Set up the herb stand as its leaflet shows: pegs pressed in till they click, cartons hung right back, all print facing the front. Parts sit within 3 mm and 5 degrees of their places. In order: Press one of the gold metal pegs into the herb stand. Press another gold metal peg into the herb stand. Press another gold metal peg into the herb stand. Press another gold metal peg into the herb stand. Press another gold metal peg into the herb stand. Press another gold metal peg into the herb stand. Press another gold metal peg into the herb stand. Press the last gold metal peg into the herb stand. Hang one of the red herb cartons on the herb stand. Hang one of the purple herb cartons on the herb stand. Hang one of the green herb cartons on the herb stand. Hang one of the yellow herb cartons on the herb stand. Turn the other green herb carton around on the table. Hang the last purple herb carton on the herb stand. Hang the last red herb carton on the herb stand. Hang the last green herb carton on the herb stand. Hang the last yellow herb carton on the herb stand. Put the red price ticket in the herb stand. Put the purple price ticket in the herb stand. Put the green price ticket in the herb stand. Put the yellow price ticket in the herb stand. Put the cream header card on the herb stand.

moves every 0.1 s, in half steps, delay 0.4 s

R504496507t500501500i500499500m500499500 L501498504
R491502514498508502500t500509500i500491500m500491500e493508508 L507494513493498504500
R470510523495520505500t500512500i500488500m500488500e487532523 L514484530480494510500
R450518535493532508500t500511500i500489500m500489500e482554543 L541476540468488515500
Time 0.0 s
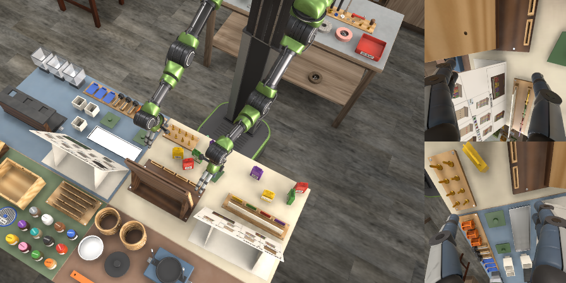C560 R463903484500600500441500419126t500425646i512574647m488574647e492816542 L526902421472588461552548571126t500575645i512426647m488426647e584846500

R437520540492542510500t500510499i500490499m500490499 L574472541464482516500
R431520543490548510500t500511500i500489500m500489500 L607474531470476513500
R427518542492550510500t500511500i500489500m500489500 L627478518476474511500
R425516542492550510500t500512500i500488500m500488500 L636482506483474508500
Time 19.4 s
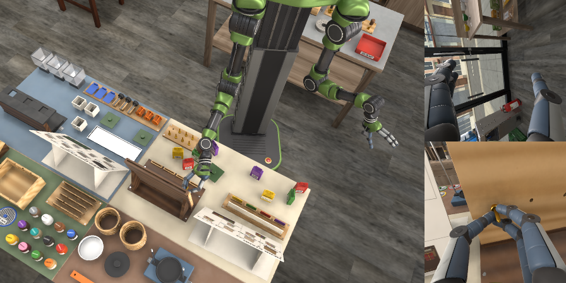C560 R503912414440527424421497562000t500493644i512510647m488500644e553875544 L745885470555550433469587538126t500575645i512426647m488426647e670877562

R494500493t500509496
R494500495t500505498i500491497m500500499
R498498499t500496500i500499498m500509501
R499498502t500490502i500505500m500514502
R501498502t500489502i500506500m500513502
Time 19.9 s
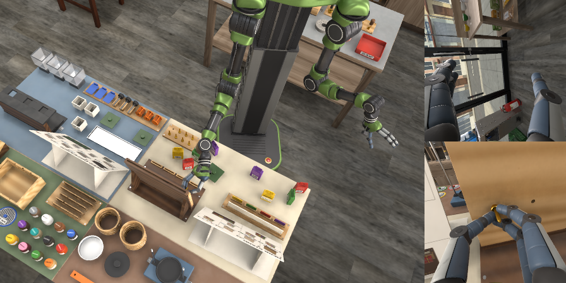C560 R502912413440526425421497562000t500493644i512510647m488500644e552874543 L745885470555550433469587538126t500575645i512426647m488426647e670877562

R504498507t500491502i500507501
R515492529t500497500
R528488554499502498500i500502500 L501498504
R533484578502502491500t500501500i500499500
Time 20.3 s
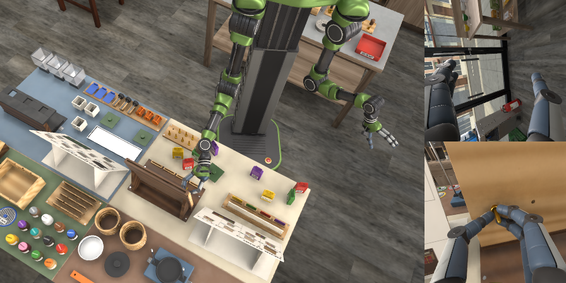C560 R502912412440527424421497562006t500488644i512512646m488510646e552874543 L745885469555550433469587539126t500575645i512426647m488426647e670877561

R527482592505504482500
R502480599513506471500
R474482605519510463500
R449486604523514458500
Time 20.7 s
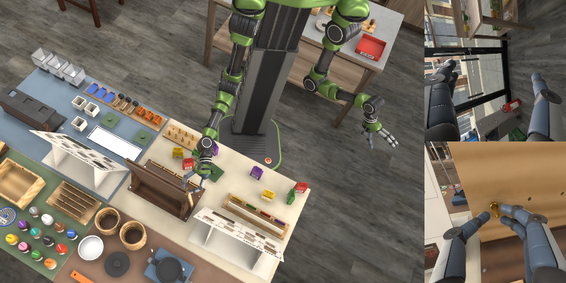C560 R504912417440527425421498562017t500483645i512517647m488516647e554875547 L745885469555550433469587539126t500575645i512426647m488426647e670877562

R432490603525516457500
R420494598528518459500
R416496597529520458500
R415498595529520458500
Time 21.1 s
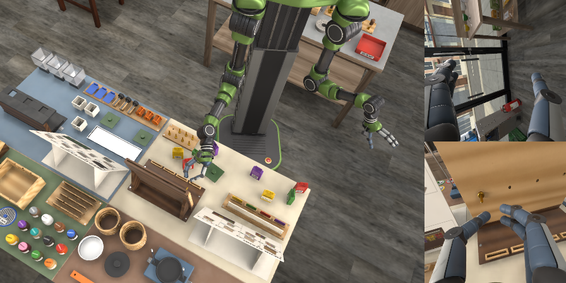C560 R504909432443541429423505564016t500483645i512516647m488516647e559877560 L745885470555550433469587538126t500575645i512426647m488426647e670877562

R417498595529522458500
R425498599528520461500
R433498601528520461500
R450500606528520461500
